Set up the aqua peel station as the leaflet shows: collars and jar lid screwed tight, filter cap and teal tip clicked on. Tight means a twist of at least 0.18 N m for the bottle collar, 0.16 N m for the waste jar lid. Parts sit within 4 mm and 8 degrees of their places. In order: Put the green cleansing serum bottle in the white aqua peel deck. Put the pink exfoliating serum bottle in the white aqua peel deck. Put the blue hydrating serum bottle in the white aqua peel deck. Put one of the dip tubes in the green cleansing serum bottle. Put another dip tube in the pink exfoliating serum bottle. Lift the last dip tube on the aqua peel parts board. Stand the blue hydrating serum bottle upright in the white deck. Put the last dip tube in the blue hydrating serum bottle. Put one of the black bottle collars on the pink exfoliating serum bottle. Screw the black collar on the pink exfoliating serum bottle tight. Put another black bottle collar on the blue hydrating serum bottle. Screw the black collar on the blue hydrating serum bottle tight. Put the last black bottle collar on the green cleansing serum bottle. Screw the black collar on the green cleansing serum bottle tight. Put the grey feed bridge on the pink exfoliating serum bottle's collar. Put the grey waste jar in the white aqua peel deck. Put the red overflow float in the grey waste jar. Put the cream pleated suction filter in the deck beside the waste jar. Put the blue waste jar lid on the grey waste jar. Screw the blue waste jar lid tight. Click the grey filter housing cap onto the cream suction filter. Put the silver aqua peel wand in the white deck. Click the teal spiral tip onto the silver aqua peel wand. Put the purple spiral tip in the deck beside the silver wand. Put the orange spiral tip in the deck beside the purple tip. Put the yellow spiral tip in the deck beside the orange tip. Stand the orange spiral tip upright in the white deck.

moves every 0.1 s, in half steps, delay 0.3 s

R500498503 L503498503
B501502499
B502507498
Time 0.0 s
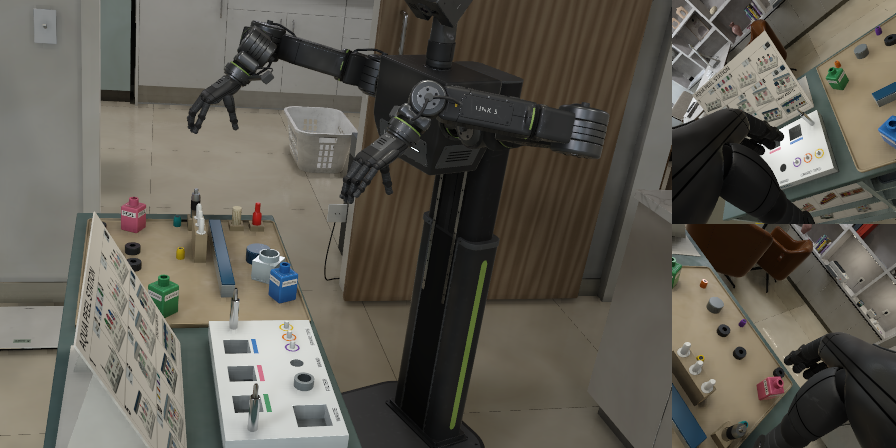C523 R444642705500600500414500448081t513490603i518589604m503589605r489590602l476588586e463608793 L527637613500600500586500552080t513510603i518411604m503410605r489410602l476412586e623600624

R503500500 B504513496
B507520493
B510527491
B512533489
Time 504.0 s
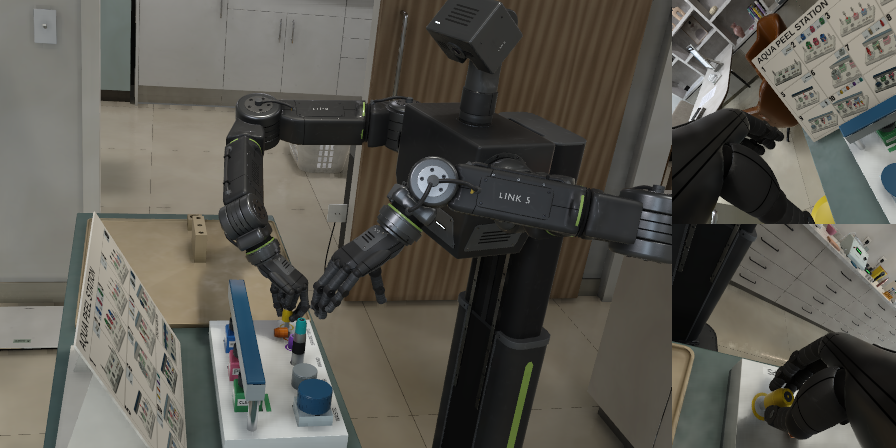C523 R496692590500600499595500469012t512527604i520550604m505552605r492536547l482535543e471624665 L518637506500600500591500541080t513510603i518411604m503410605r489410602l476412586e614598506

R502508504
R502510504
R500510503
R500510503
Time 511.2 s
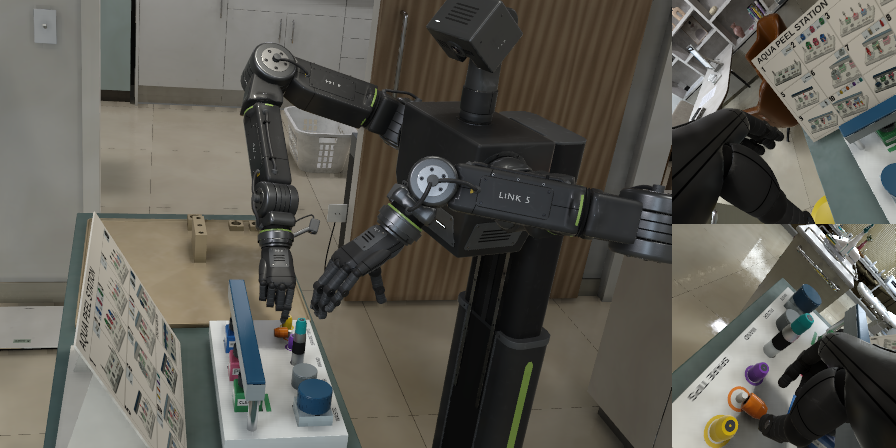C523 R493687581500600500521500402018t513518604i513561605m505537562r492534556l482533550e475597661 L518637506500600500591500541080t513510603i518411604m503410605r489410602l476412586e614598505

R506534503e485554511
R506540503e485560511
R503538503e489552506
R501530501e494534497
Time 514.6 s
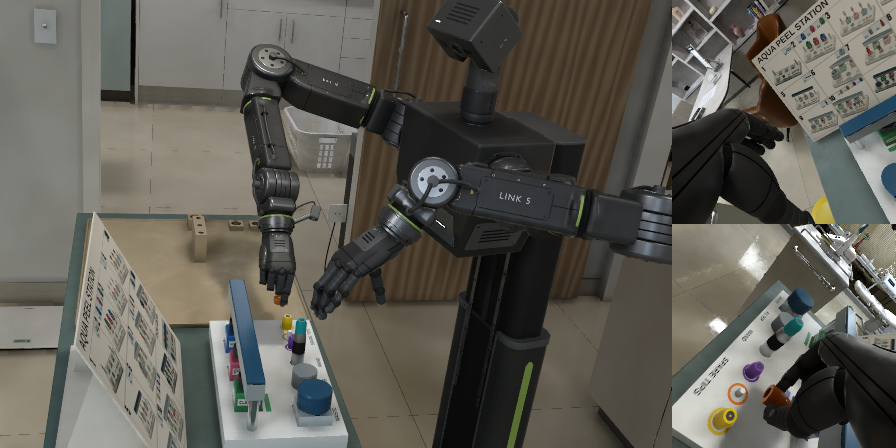C523 R492680589500600500519500402005t513527604i513553605m505537555r491535548l482534544e473600678 L518637505500600500591500541080t513510603i518411604m503410605r489410602l476412586e614598505

R422544588e519556585
R418554574e515554557
R426566554500498500500e509552532
R441574535
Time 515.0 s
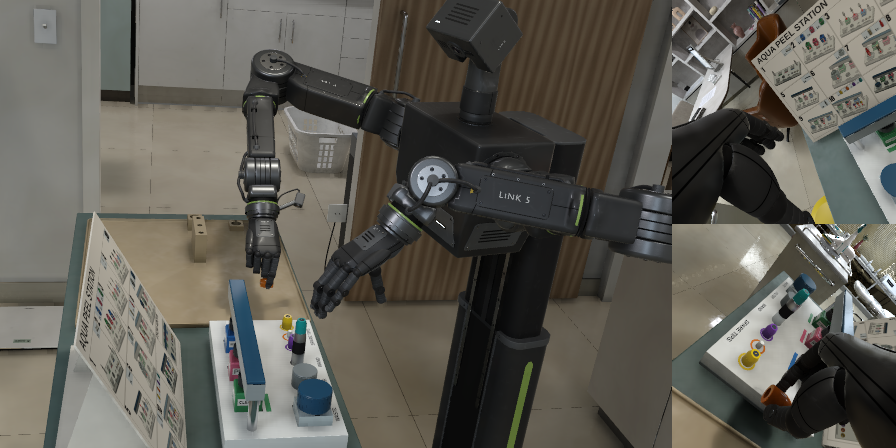C523 R481684607500600500521500402005t513527604i513553605m505537555r491535548l482534544e476611698 L518637506500600500591500541080t513510603i518411604m503410605r489410602l476412586e614598505

R464566519
R483552509
R497530503
R501514501
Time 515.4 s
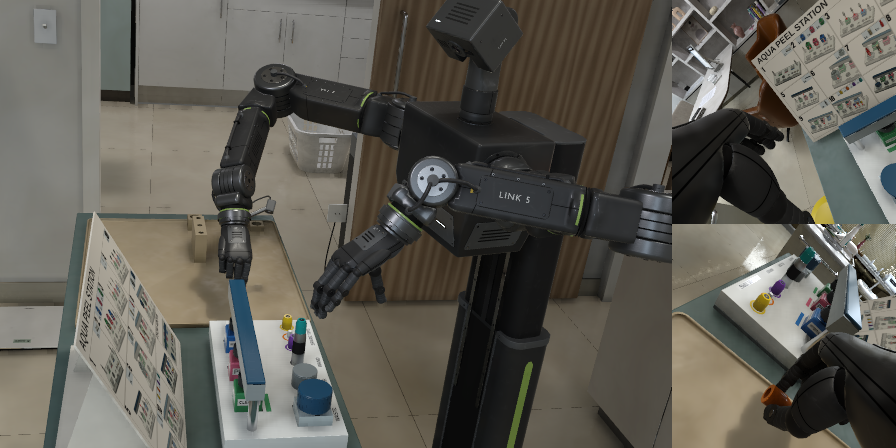C523 R469696616501600499522499402005t513527604i513553605m505537555r491535548l482534544e477620702 L518637506500600500591500541080t513510603i518411604m503410605r489410602l476412586e614598505

hold
hold
hold
hold
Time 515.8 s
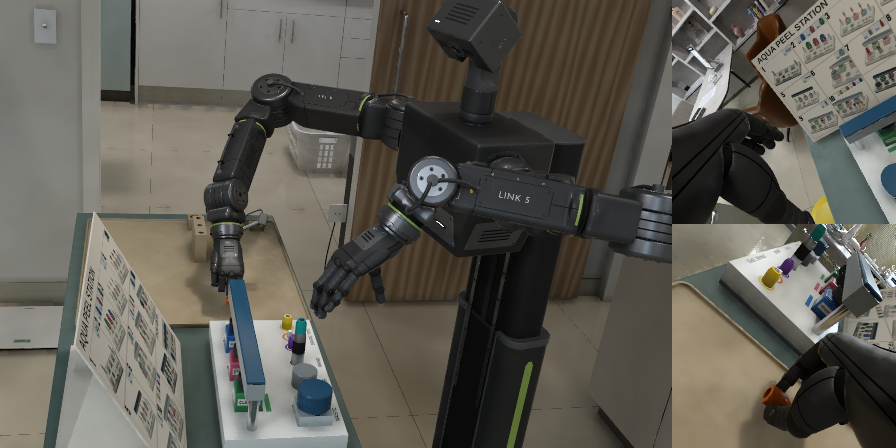C523 R468702616500600500522500402005t513527604i513553605m505537555r491535548l482534544e477622701 L518637506500600500591500541080t513510603i518411604m503410605r489410602l476412586e614598505

hold
R503498500
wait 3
R501502501
R501506501
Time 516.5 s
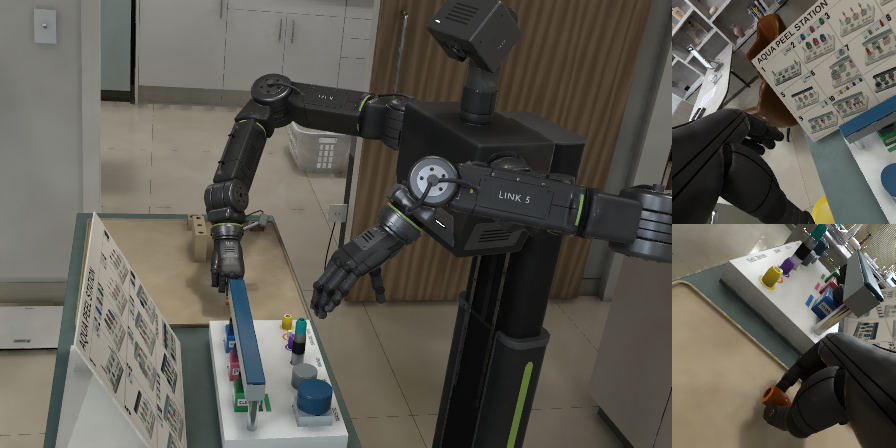C523 R468702616500600500522500402005t513527604i513553605m505537555r491535548l482534544e477622701 L518637506500600500591500541080t513510603i518411604m503410605r489410602l476412586e614598505

R501508501
R501508501
R501508501
R501508501
R501508501
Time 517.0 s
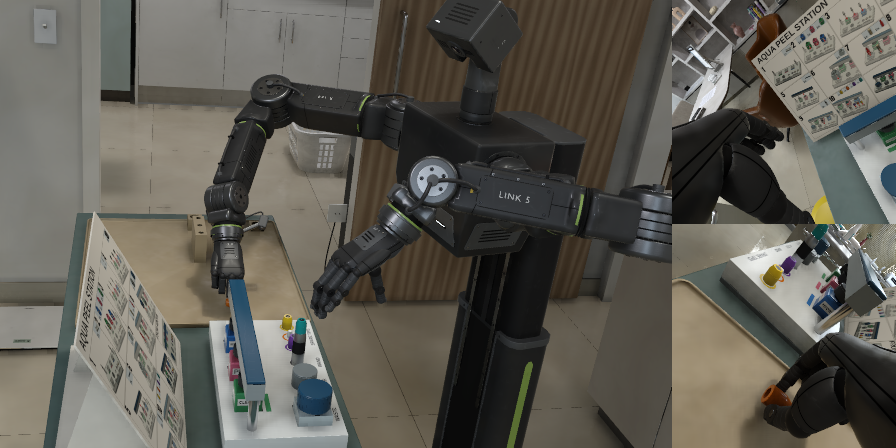C523 R468703616500600500522500402005t513527604i513553605m505537555r491535548l482534544e477623701 L518637506500600500591500541080t513510603i518411604m503410605r489410602l476412586e614598505

R501506501
R501504501
Rt501505499i501495499
Rt500502500i500498500
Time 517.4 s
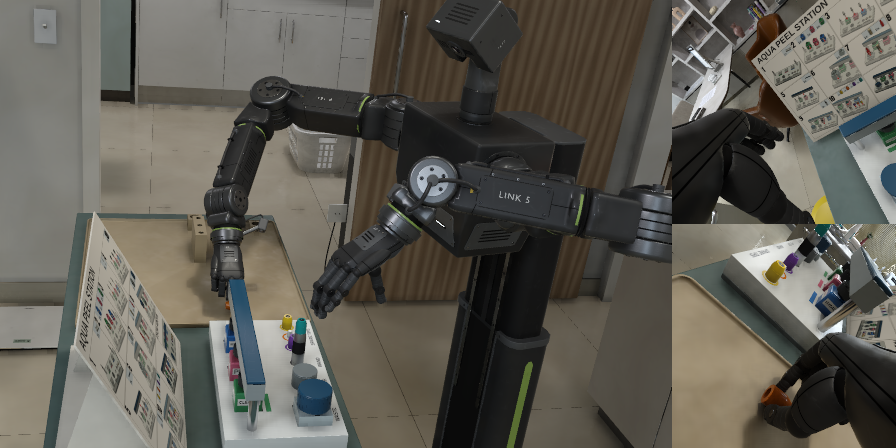C523 R468704616500600500522500402005t513527604i513553605m505537555r491535548l482534544e477624700 L518637506500600500591500541080t513510603i518411604m503410605r489410602l476412586e614598505

Rt500499500i500501500
Rt500499500
Rt500498500i500502500
Rt500498500i500502500
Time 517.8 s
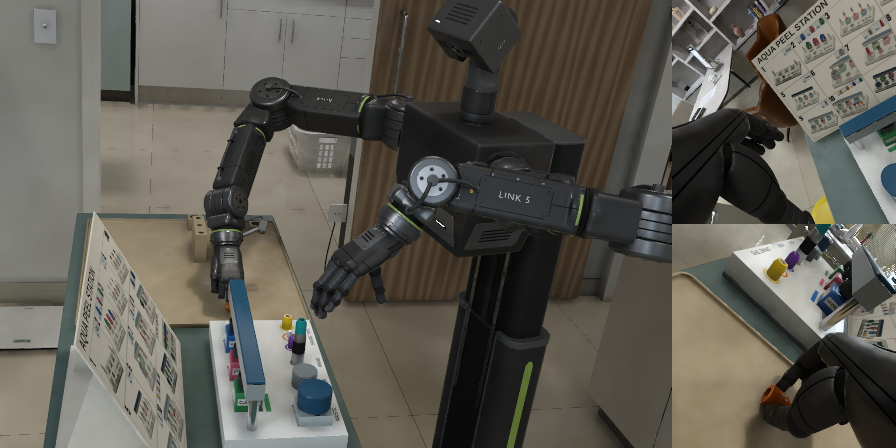C523 R468705616500600500522500402006t513526605i513554605m505537555r491535548l482534544e476624700 L518637506500600500591500541080t513510603i518411604m503410605r489410602l476412586e614598505

Rt500493500i500506500m500500501r500500501l500500501
Rt500491500i500507500m500499504r500500503l500499503
Rm500500505r500500503
Rm500500505r500500503l500500503
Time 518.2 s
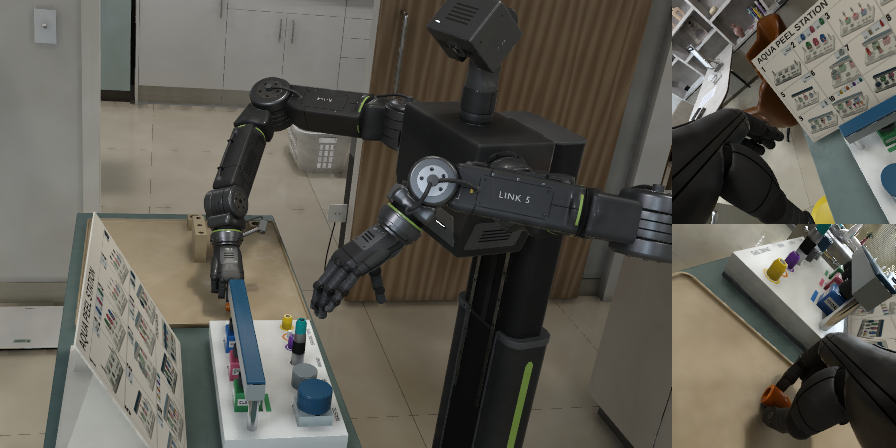C523 R468705616500600500522500402010t513524605i513556605m505537555r491535548l482534544e476624700 L518637506500600500591500541080t513510603i518411604m503410605r489410602l476412586e614598505

Rm500500504
Rr500500502
Rl500500501
R501498501
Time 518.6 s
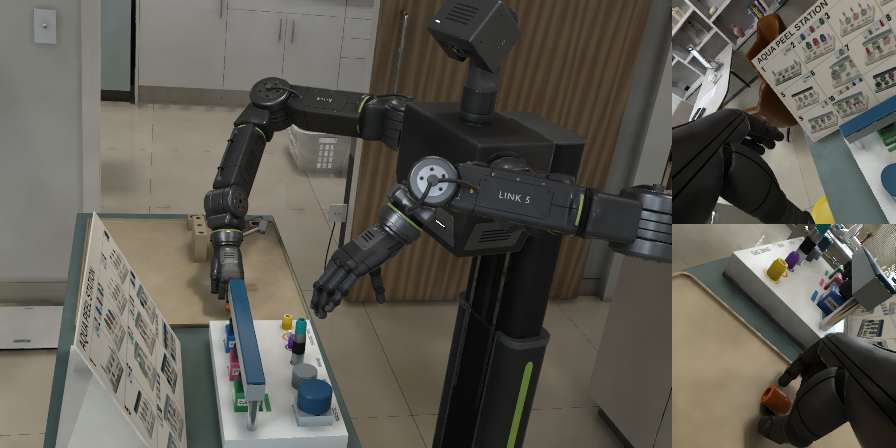C523 R468705616500600500522500402021t513516605i513563605m505537560r491535552l482534548e476624700 L518637506500600500591500541080t513510603i518411604m503410605r489410602l476412586e614598505

R501496501r500500501
Rl501500501
Rr500499501
R500500503503500494500
R499500501504500487500l500499500
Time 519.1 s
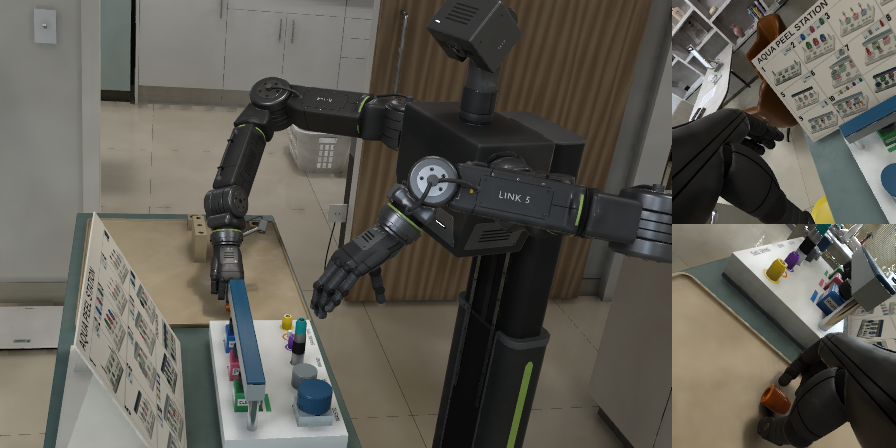C523 R468704616500600500522500402021t513516605i513563605m505536562r491535554l482534549e477624700 L518637506500600500591500541080t513510603i518411604m503410605r489410602l476412586e614598505

R497500500506500478500r500499501
R497500500507500471500l500499501
R496500499508500464500
R494502500508500461500e490524464
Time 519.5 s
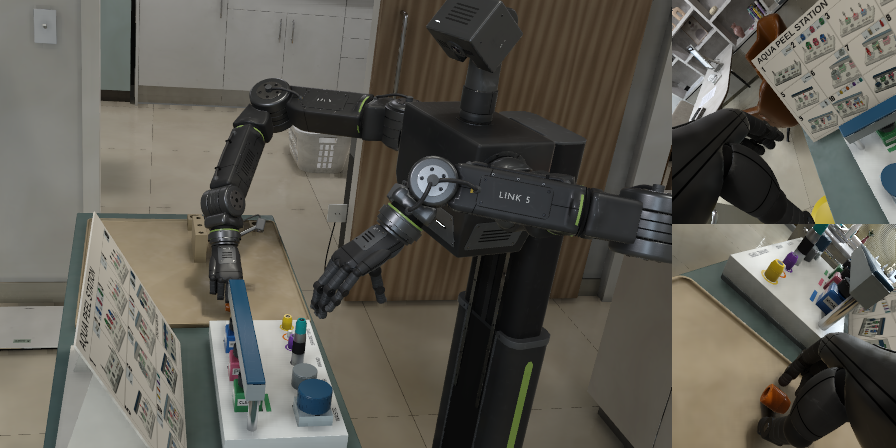C523 R468705616507600502522500402021t513516605i513563605m505536562r491534555l482533550e476625699 L518637506500600500591500541080t513510603i518411604m503410605r489410602l476412586e614598505

R494502500508500459500
R494500500508500459500
R497500500508500459500
R497500500510500460500
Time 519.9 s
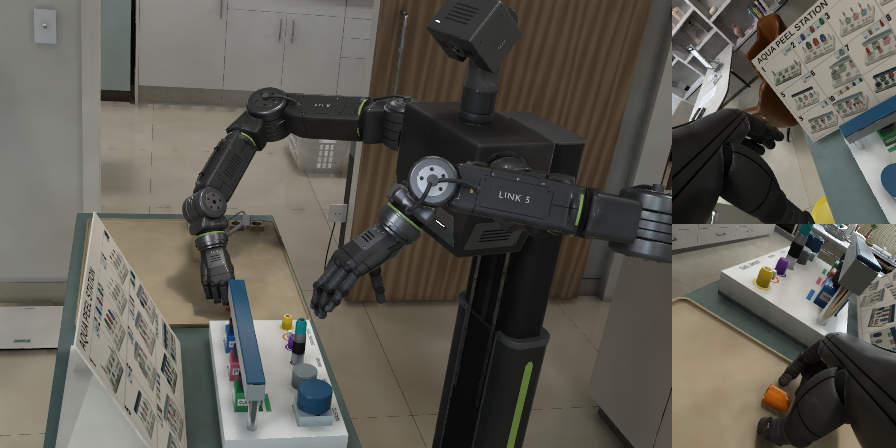C523 R467705616529595507522501402021t513516605i513563605m505536562r491533556l482532550e475629694 L518637506500600500591500541080t513510603i518411604m503410605r489410602l476412586e614598505

R497502500508500461500
R497502500507500466500
R499502501506500476500
R500500503504500484500
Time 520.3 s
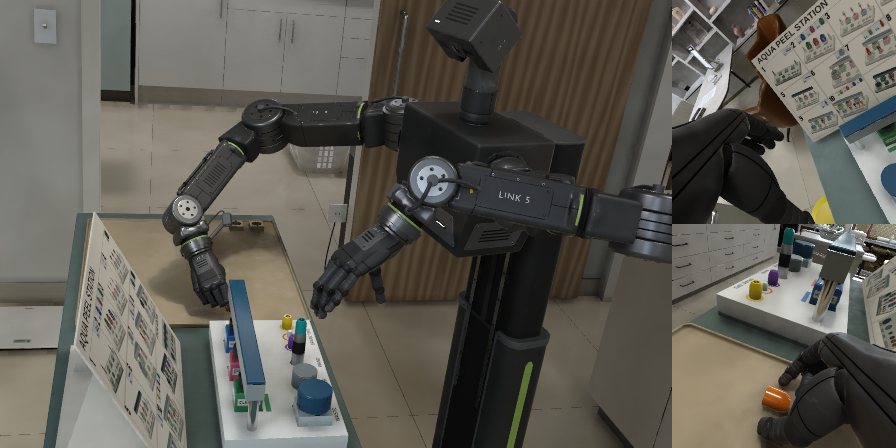C523 R467705616552585512522500402021t513516605i513563605m505536562r491533556l482532550e474635687 L518637506500600500591500541080t513510603i518411604m503410605r489410602l476412586e614598505

R500500503502500491500
hold
hold
hold
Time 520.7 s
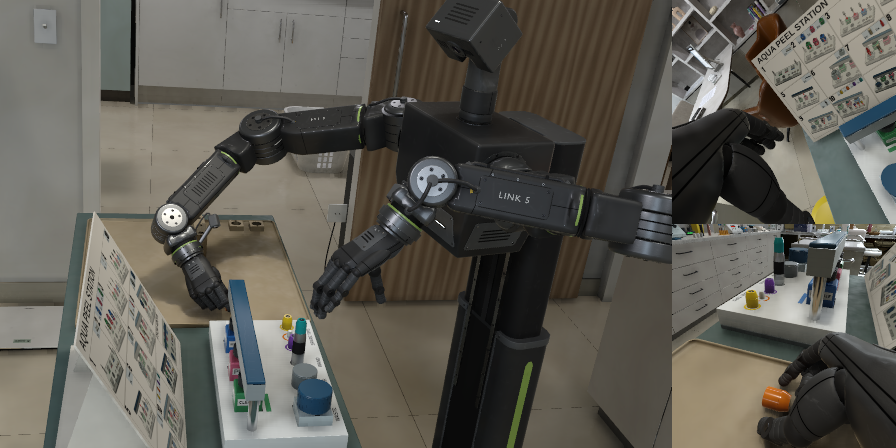C523 R467705616562577514522500402021t513516605i513563605m505536562r491533556l482532550e474638683 L518637506500600500591500541080t513510603i518411604m503410605r489410602l476412586e614598505

R503498500500496500500
R501496499500494500500t500503500i499498500
R501496499500494500500t500509500i500492500
Rt500512500i500488500
Rt500511500i501488500
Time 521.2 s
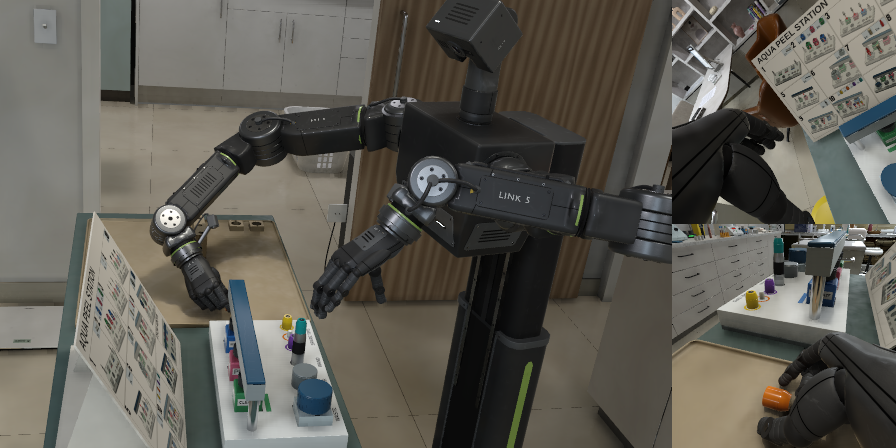C523 R467705616562577515523500403021t513516605i513563605m505536562r491533556l482532550e474638681 L518637506500600500591500541080t513510603i518411604m503410605r489410602l476412586e614598505

Rt500504499i500495499r500500499l501500499
R503500503t501507498i501494498m500500497r500500497l501500498
R503498503
R501492501499500501500t501509498i501492498r500500497l501500498
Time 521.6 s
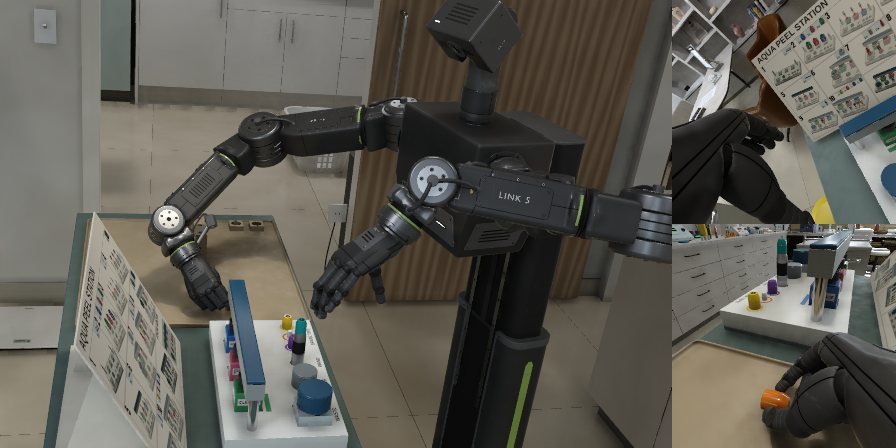C523 R467704615562577516525500403006t513526605i513553606m505536562r491533556l482532550e474638681 L518637506500600500591500541080t513510603i518411604m503410605r489410602l476412586e614598505

R500484503499500507500m500500497l501500498
R502484504495500517500r500500498e497472521
R504488504491500530500m500500497r500500498l500500498
R506490503489500539500
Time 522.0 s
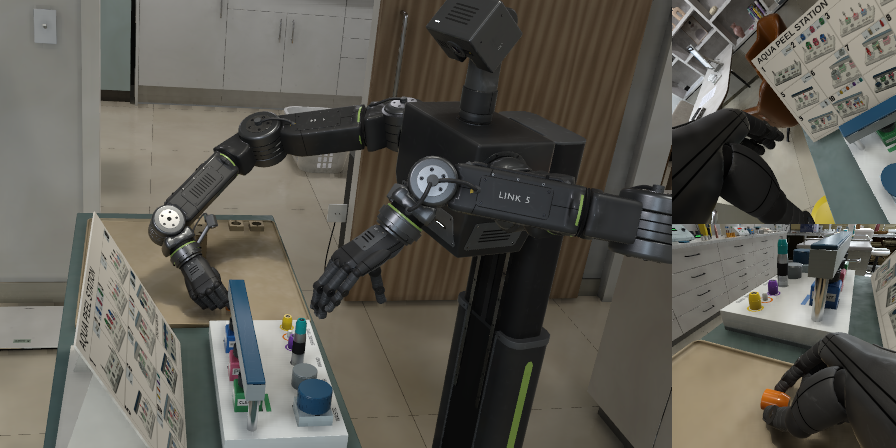C523 R467704615562577516525500403005t513526605i513552605m505536559r491533552l483532548e474637682 L518637506500600500591500541080t513510603i518411604m503410605r489410602l476412586e614598505

R506492503488500543500
R507492501488500543500m500501498r500501498l500501499
R507492501488500543500
R509494502488500543500
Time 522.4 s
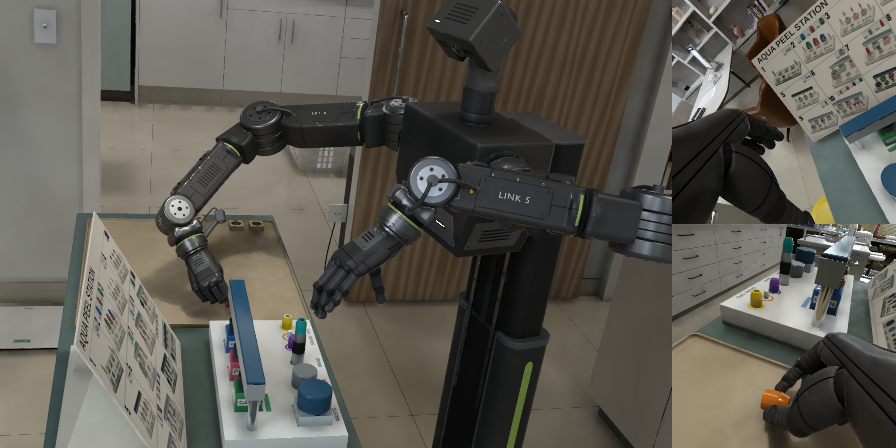C523 R467702615547588513525500403005t513527605i513552606m505537556r492533550l482533546e474631689 L518637506500600500591500541080t513510603i518411604m503410605r489410602l476412586e614598505

R509496502489500544500e507468534
R509496502488500546500r500501499l500501499e507468528
R509496502486500544500e507464525
R509494502488500543500e507468520
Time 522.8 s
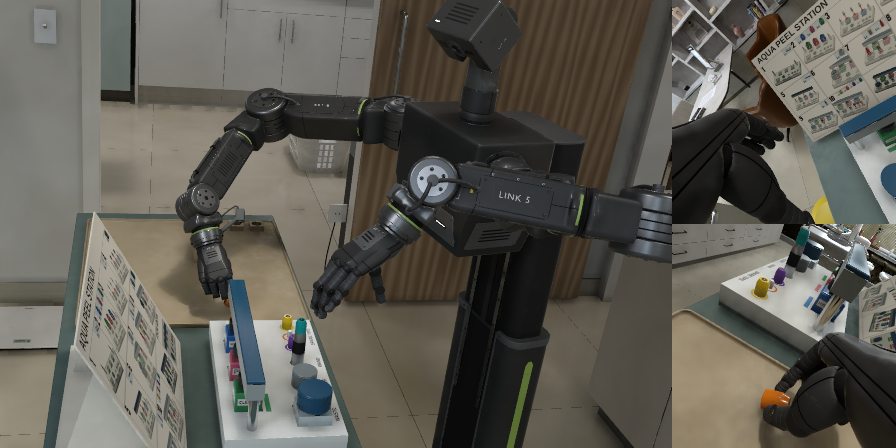C523 R467702615522597506525500403006t513527605i513552606m505538554r492534549l482534545e475626697 L518637506500600500591500541080t513510603i518411604m503410605r489410602l476412586e614598505

R510496504488500543500e510482522
R510496504488500543500e513504531 Le497496500
R510498504488498543500e517526535
R507498504488498546500
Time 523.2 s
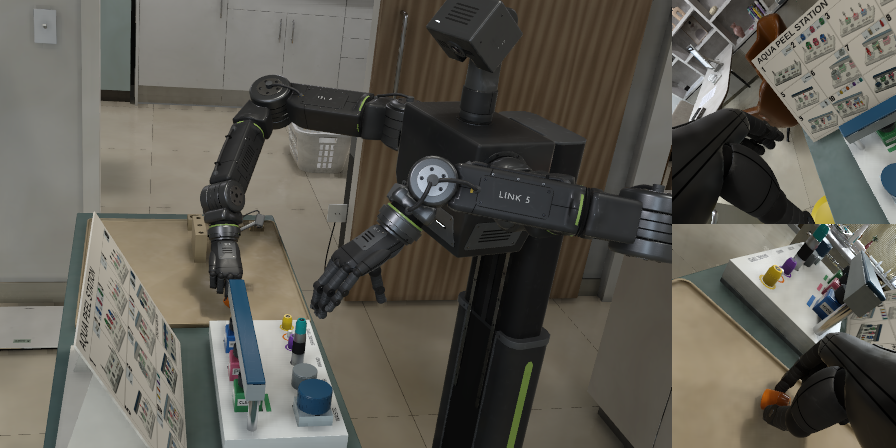C523 R467702615494600499525501403006t513527605i513552605m505538554r492535548l482534544e477621701 L518637506500600500591500541080t513510603i518411604m503410605r489410602l476412586e614597505

R506500503488500546500
R504500501488500546500
R506500503488500546500
R506500503488500546500
